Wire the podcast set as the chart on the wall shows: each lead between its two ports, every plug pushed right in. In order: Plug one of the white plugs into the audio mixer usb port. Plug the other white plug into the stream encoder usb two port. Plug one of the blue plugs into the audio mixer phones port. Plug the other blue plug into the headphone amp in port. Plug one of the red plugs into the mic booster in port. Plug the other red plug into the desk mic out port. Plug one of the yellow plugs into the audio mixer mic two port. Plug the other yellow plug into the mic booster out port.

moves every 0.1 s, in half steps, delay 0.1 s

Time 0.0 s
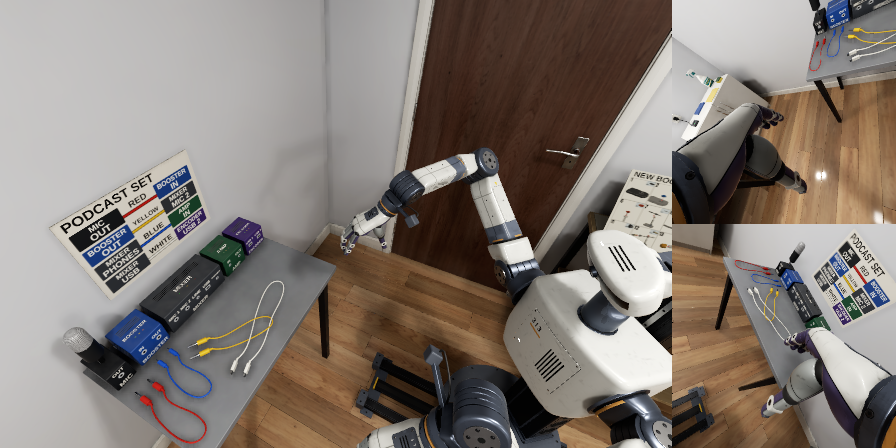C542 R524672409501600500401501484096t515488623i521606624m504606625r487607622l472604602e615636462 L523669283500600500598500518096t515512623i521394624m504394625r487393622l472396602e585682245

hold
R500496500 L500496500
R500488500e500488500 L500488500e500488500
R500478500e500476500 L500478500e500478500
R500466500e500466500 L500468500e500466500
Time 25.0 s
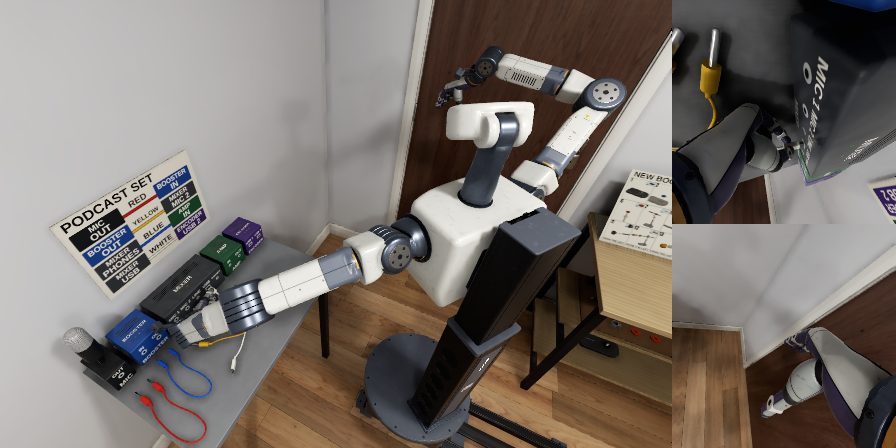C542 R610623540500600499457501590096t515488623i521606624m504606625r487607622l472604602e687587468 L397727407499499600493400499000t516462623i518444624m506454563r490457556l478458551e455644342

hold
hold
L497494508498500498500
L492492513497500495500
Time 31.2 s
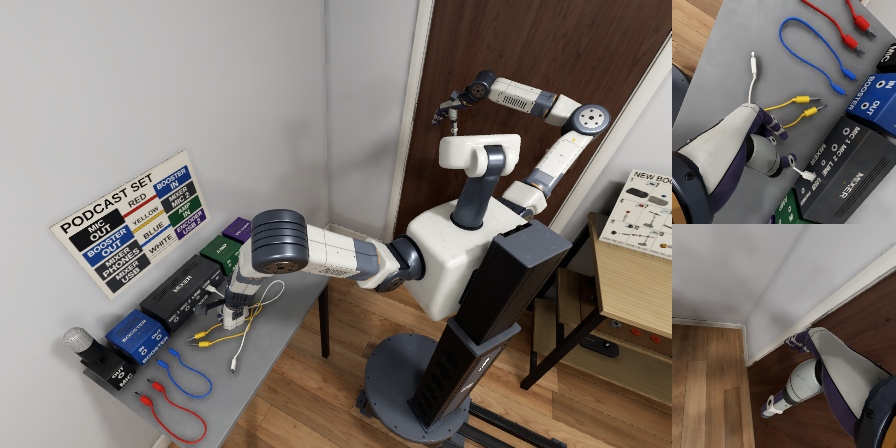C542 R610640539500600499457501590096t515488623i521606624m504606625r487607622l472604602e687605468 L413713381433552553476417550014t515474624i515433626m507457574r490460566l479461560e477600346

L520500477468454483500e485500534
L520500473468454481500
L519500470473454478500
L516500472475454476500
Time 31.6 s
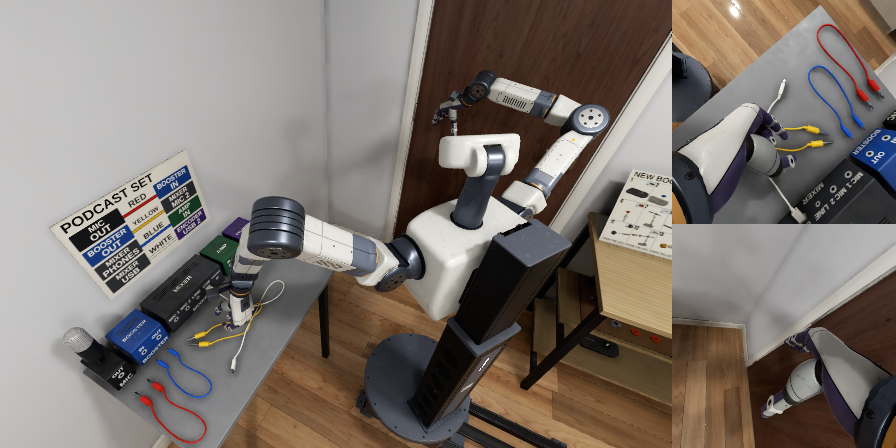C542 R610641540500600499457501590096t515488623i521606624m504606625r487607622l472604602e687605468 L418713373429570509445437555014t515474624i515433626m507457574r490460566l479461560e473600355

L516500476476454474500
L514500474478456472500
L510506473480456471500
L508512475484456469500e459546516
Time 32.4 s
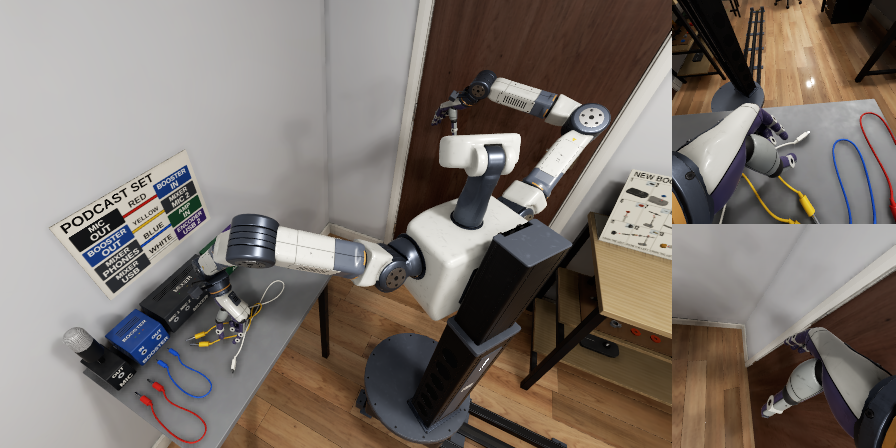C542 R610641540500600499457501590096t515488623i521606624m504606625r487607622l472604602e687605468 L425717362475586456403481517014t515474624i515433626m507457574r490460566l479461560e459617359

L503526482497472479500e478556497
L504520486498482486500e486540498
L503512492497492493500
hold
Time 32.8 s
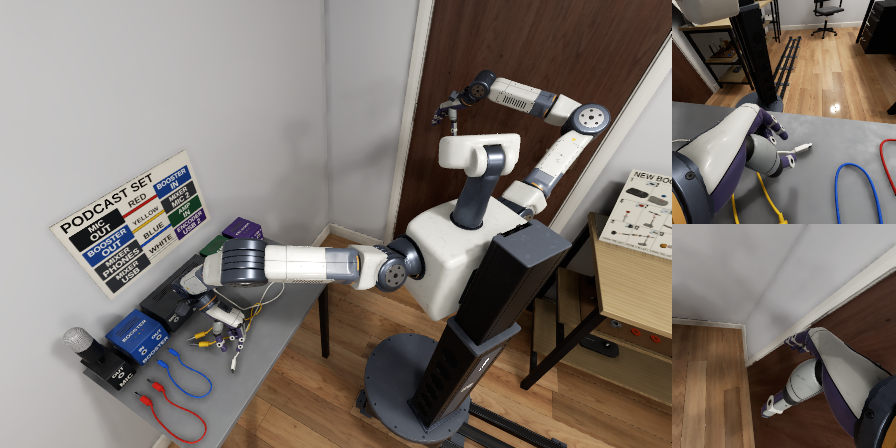C542 R610641540500600499457501590096t515488623i521606624m504606625r487607622l472604602e687605468 L426723358501587450400498495014t515474624i515433626m507457574r490460566l479461560e454630358

L500500500500500500500
hold
hold
L499508496
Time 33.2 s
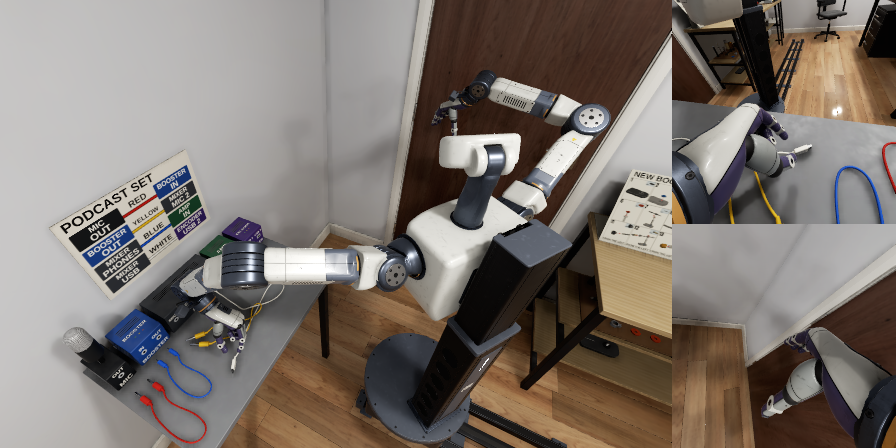C542 R610641540500600499457501590096t515488623i521606624m504606625r487607622l472604602e687605468 L427723357502587450400499494014t515474624i515433626m507457574r490460566l479461560e454631358

L499516492
L500524488500498500500
L500530486
L500530484500498500500
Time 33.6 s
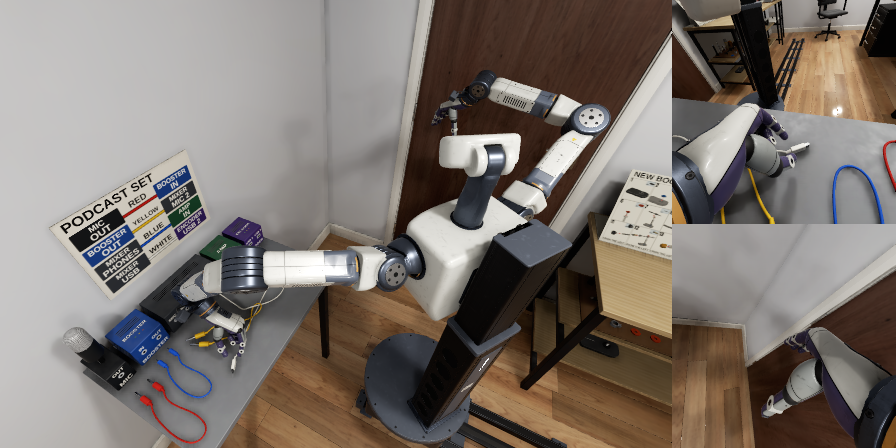C542 R610641540500600499457501590096t515488623i521606624m504606625r487607622l472604602e687605468 L426727355502586450400499493014t515474624i515433626m507457574r490460566l479461560e453634357

L502524486
L501516490
L501512492
hold
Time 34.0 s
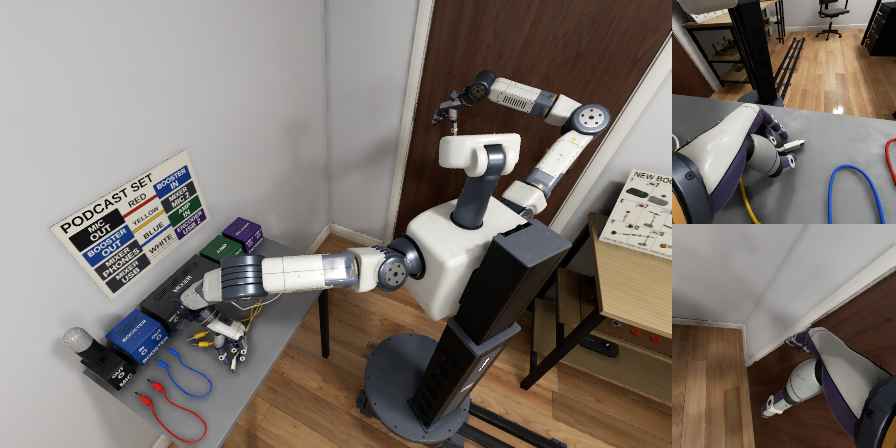C542 R610641540500600499457501590096t515488623i521606624m504606625r487607622l472604602e687605468 L427732353503586450400499493014t515474624i515433626m507457574r490460566l479461560e452638355

hold
hold
L500498500t500495500i500506500
L498496500
Lt500495500i500506500
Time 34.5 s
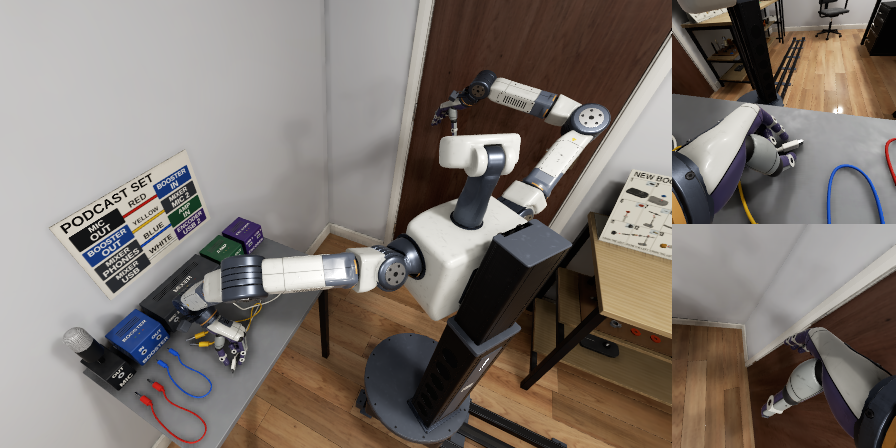C542 R610641540500600499457501590096t515488623i521606624m504606625r487607622l472604602e687605468 L427732352503586450400499493010t515471624i515436626m507457574r490460566l479461560e453638355

Lt500496500
Lt500498500i501504499
Lt501492498i502510497m500500498r500500498l500500498
Lt500499500i500499500m499500500r499500500l501500500
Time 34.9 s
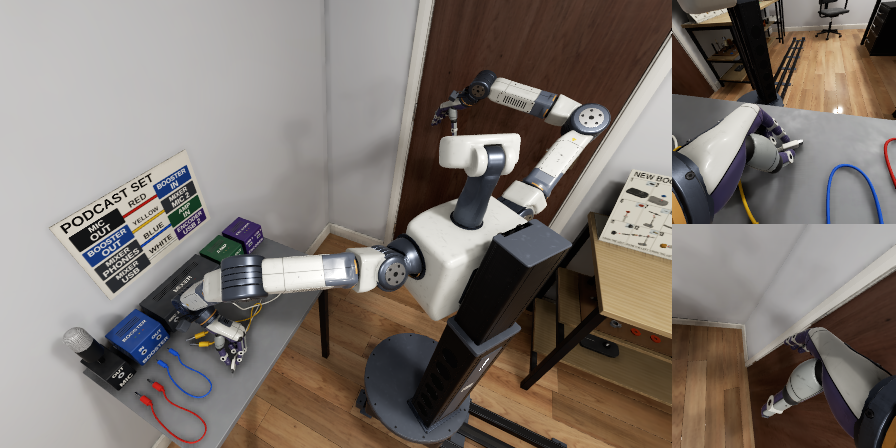C542 R610641540500600499457501590096t515488623i521606624m504606625r487607622l472604602e687605468 L426732352503587450400499493002t515467624i516442625m507457574r490460566l479461559e453638355

Lr500500501l500500501
Li499496501m500500501r500500501l500500501
hold
Lt500495500i500505500
hold
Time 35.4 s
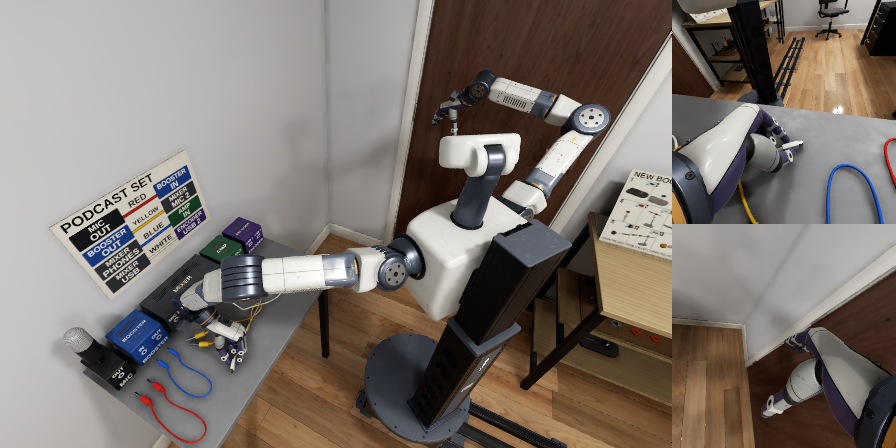C542 R610641540500600499457501590096t515488623i521606624m504606625r487607622l472604602e687605468 L426732352503586450400499493003t515466624i516440626m506457574r490460566l479461560e453638355

Lt500495500i501506500
Lt500495499i501506498
Lt501486494i503516493m500500497r500500497l500500498
Lt503477489i505524488l501500497
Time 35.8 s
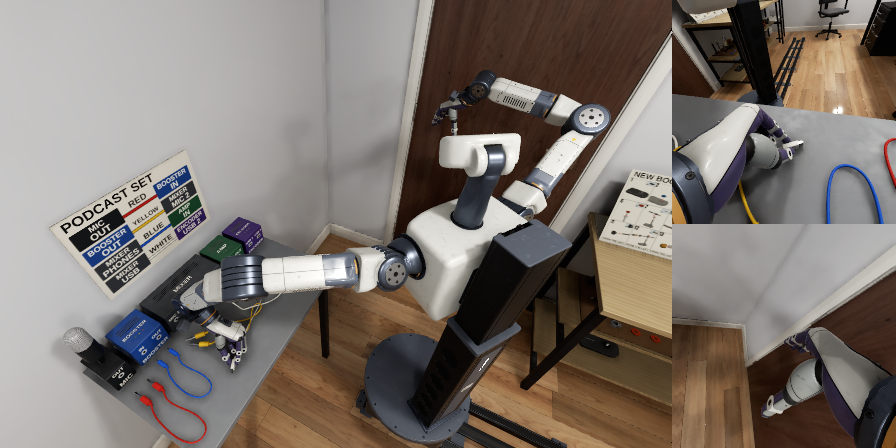C542 R610641540500600499457501590096t515488623i521606624m504606625r487607622l472604602e687605468 L426732352503586450400499493000t515464625i516444626m506457574r490460566l478461560e453638355

Lt503475489i505524488m500500497r500500497
Lt503475489m500500497r500500497l501499497
Lm500500497r500500497
Lm500500497r500500497l500500498
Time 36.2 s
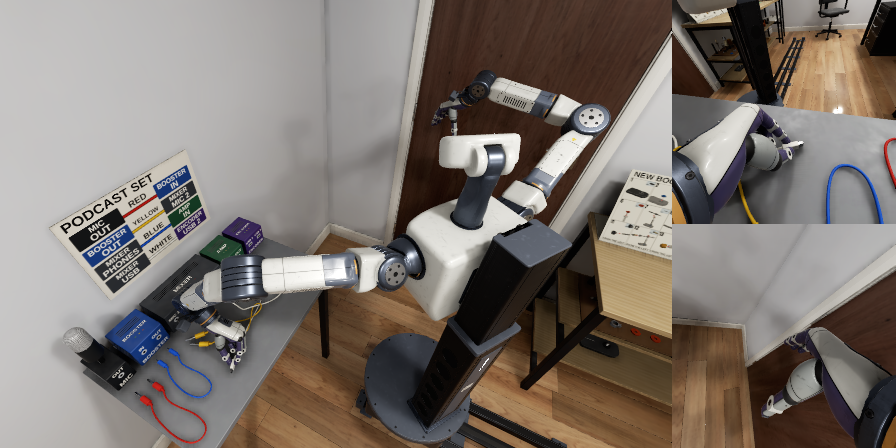C542 R610641540500600499457501590096t515488623i521606624m504606625r487607622l472604602e687605468 L426732352503586450400499493000t515463624i516445625m506456570r490460562l479461556e453638355

Lm500500497r500500497l500500498
hold
Lm500500497r500499498l500499498
hold
Lm500500497r500499498l500499498
L500498500
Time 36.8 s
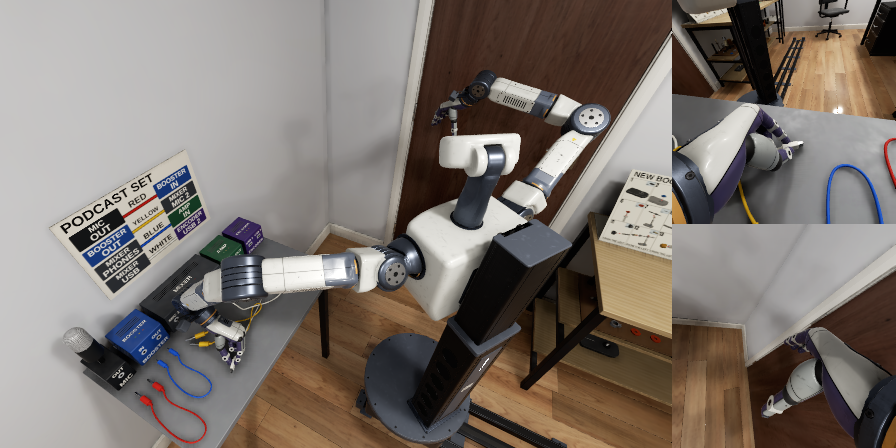C542 R610641540500600499457501590096t515488623i521606624m504606625r487607622l472604602e687605468 L426732352503586450400499493000t515463624i516445625m506456565r490459558l478459552e453638355

L500492500e501488508
L502486502502502502500m500499499r499498499
L503476510501506506500
L505466521502514512500
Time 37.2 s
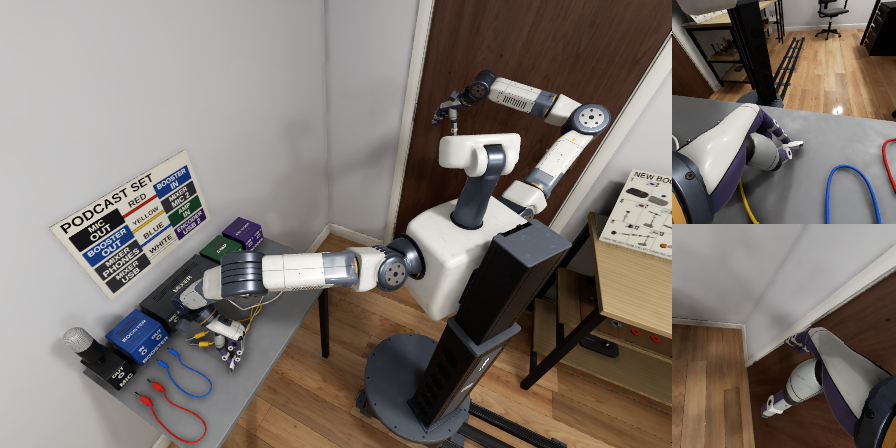C542 R610641540500600499457501590096t515488623i521606624m504606625r487607622l472604602e687605468 L427730353501587450400498494000t515463624i516445625m507455563r490458556l478459551e453633356

L513462538505524519500
L518462555506534525500
L522462568510538530500e537414526
L525464576514542530500e541418526
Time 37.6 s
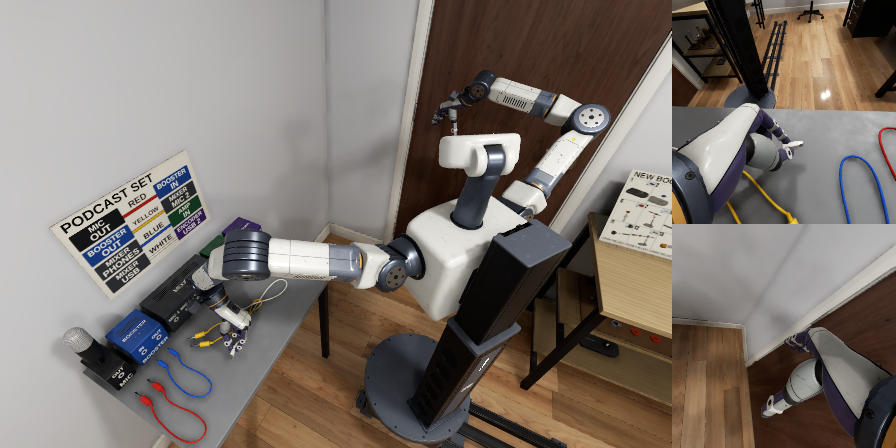C542 R610641540500600499457501590096t515488623i521606624m504606625r487607622l472604602e687605468 L429722362477587456403482514000t515463624i516445625m507455563r490457556l478459551e460616361

L525466576516542529500e542428518
L523472574518542529500e541440512
L523480576520542527500e531460492
L525488580523542524500e521480479
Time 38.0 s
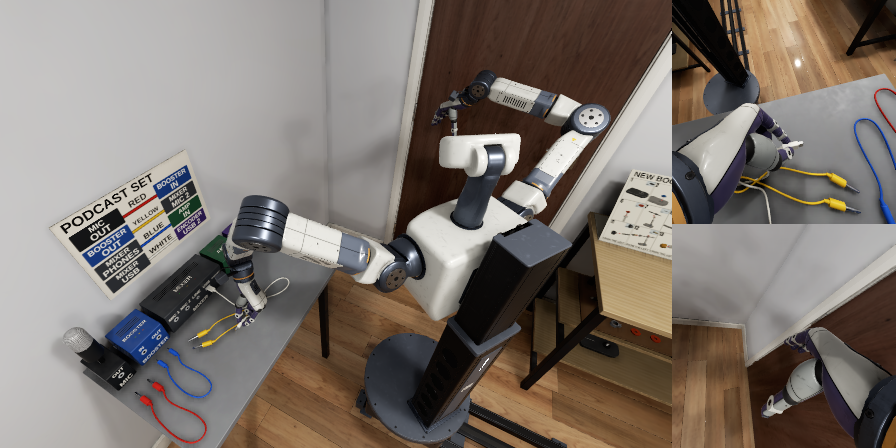C542 R610641540500600499457501590096t515488623i521606624m504606625r487607622l472604602e687605468 L432716377450583475416460537000t515463624i516445625m507455563r490457556l478459551e466605364

L522494582527544522500e515488480
L519502578527544522500e504504472
L519504580529544520500e498512471
L518504584532544517500
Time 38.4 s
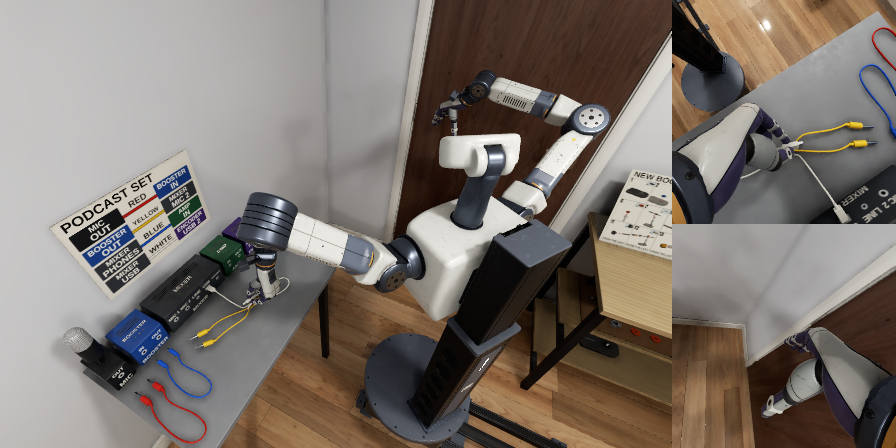C542 R610641540500600499457501590096t515488623i521606624m504606625r487607622l472604602e687605468 L436714396433574509440439551000t515463624i516445625m507455563r490457556l478459551e469603359

L516502583532544515500t505475489
L514502585534544513500
L512502585535544509500
L510504584536546505500
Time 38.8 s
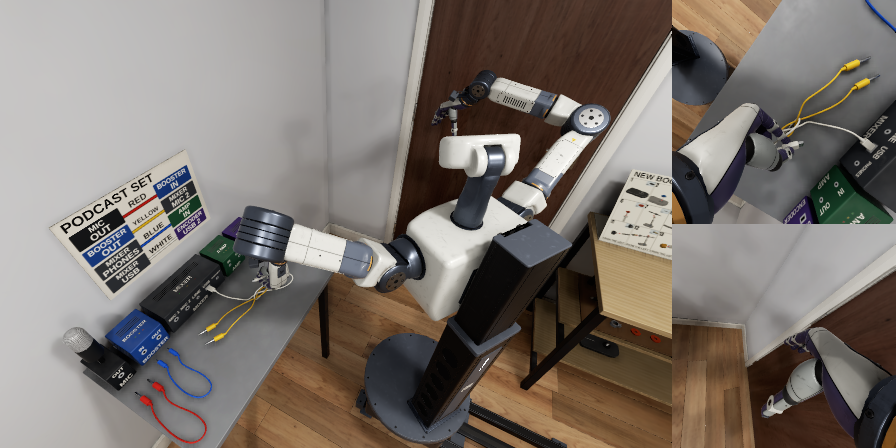C542 R610641540500600499457501590096t515488623i521606624m504606625r487607622l472604602e687605468 L440714418436557552467419548000t515463624i516445625m507455563r490457556l478459551e466609354

L510506584536546503500
L508504584536544501500
L508504584537546497500
L506504582535544495500
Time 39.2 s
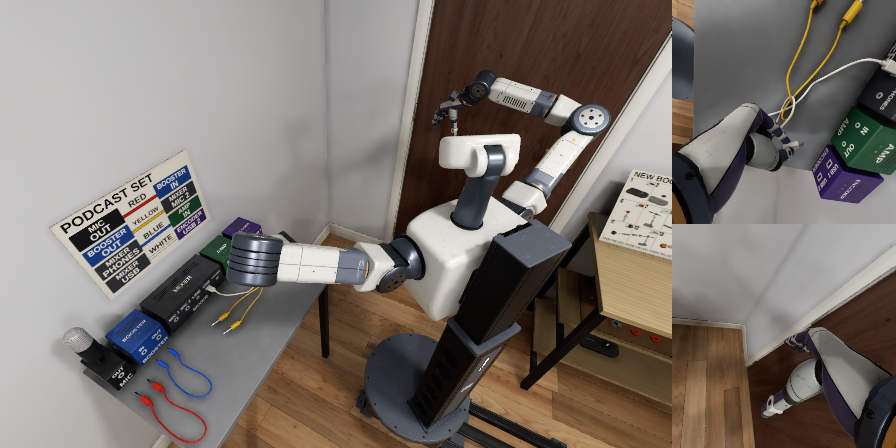C542 R610641540500600499457501590096t515488623i521606624m504606625r487607622l472604602e687605468 L443715436455540580482408535000t515463624i516445625m507455563r490457556l478459551e462618349

L506506584535544493500
L502510581531540492500
L491516572525532492500
L484522556517524494500
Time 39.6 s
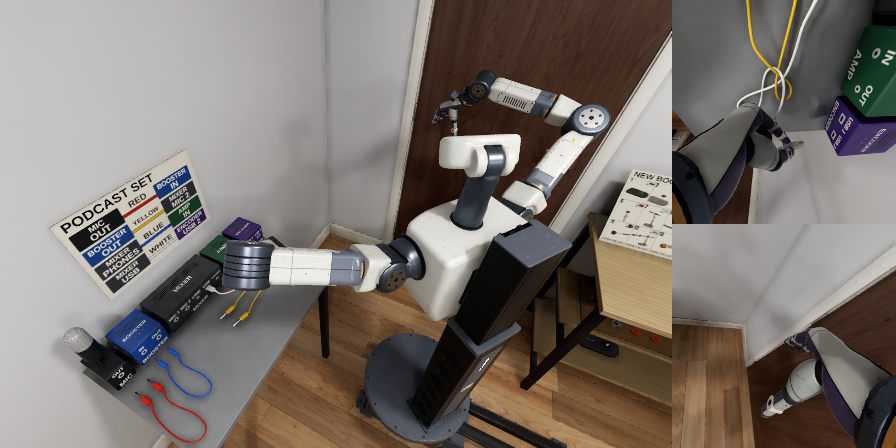C542 R610641540500600499457501590096t515488623i521606624m504606625r487607622l472604602e687605468 L446715455485518597485402516000t516463624i516445625m507455563r490457556l478459551e457624355

L472530540508514497500
L464534527
L461532520
L463526519
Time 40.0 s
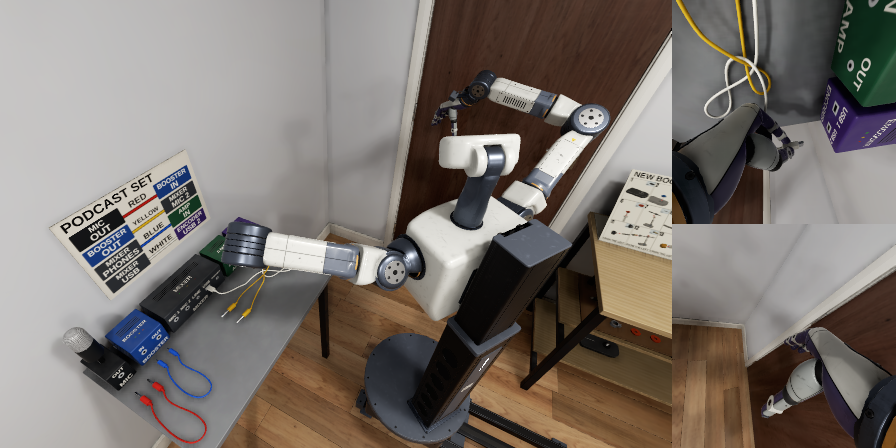C542 R610641540500600499457501590096t515488623i521606624m504606625r487607622l472604602e687605468 L440721465497511599484402510000t516463624i516445625m507455563r490457556l478459551e453628372

L467516517
L472508514
L480504509t503476489i505524488
L489502504
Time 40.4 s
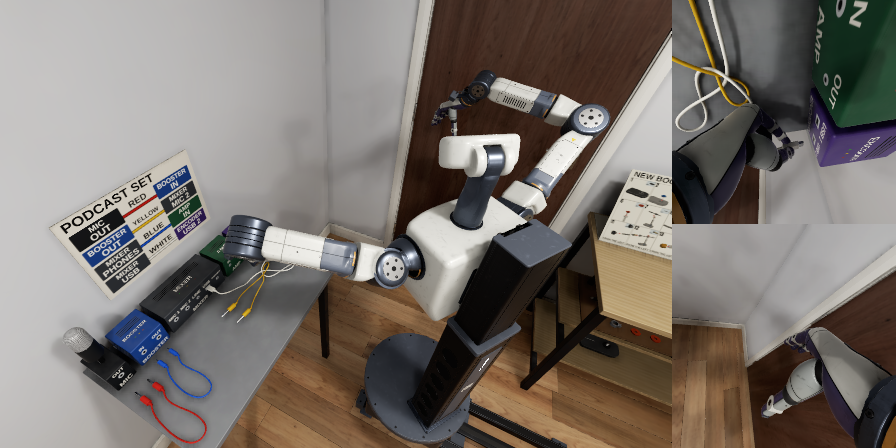C542 R610641540500600499457501590096t515488623i521606624m504606625r487607622l472604602e687605468 L434724469497511599484402510000t516463624i516445625m507455563r490457556l478459551e452629377

L494502501
hold
L500500500
hold
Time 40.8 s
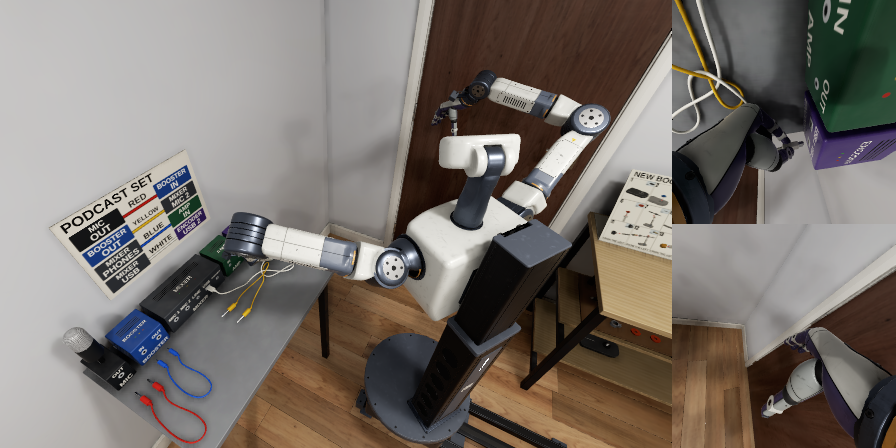C542 R610641540500600499457501590096t515488623i521606624m504606625r487607622l472604602e687605468 L432725469497511599484402510000t515463624i516445625m507455563r490457556l478459551e452629379

hold
L496500499502500500500
L494502499504500503500
L492504501505498505500
L490502501
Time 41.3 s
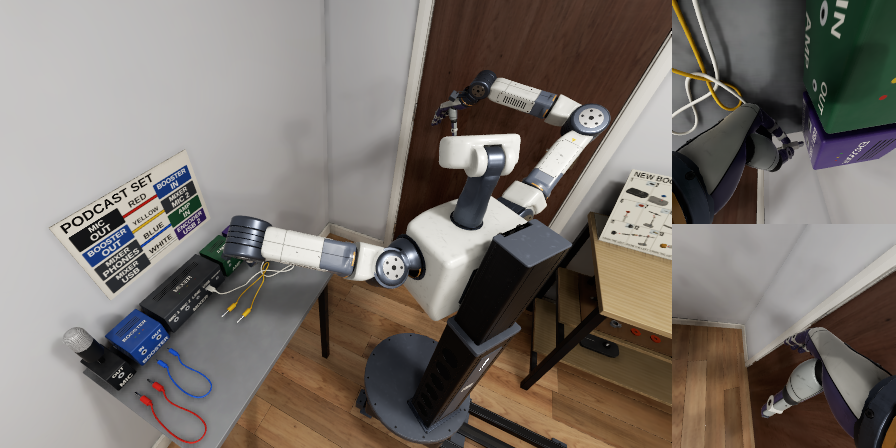C542 R610641540500600499457501590096t515488623i521606624m504606625r487607622l472604602e687605468 L431725469496508600486401508000t515463624i516445625m507455563r490457556l478459551e451632376

L490500503
L491500505
L493500505
L491500505
